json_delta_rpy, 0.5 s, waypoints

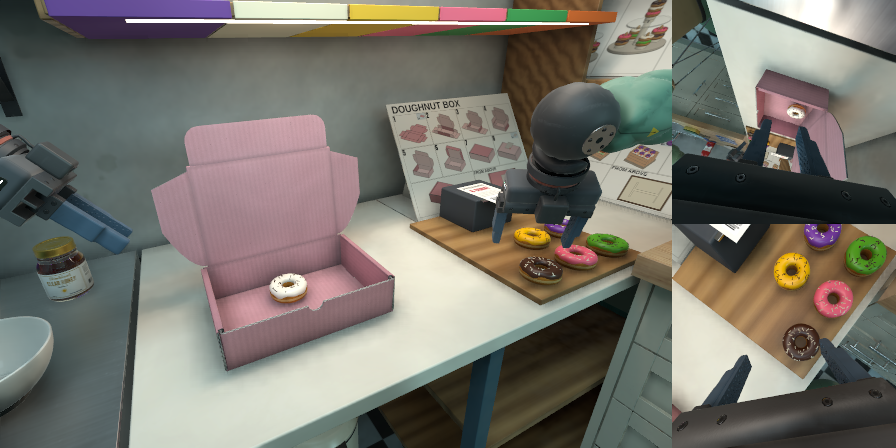R 518 -357 93, 26 -31 -91, -74 -67 1, 91. L 705 197 184, -14 -63 -76, 99 -10 -10, 33. Base. Camera 246 170 354, 78 -47 -40, -53 -85 -4

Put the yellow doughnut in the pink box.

{"right": {"position": {"x": 13.3, "y": -28.2, "z": -1.0}, "rotation": {"roll": 0.1, "pitch": -0.1, "yaw": -0.2}, "grip": 0.84}, "left": {"position": {"x": 0.1, "y": -0.4, "z": 0.0}, "rotation": {"roll": 0.0, "pitch": 0.0, "yaw": -0.2}}, "base": {"forward": 0.0, "left": 0.3, "turn_left": 0.0}}
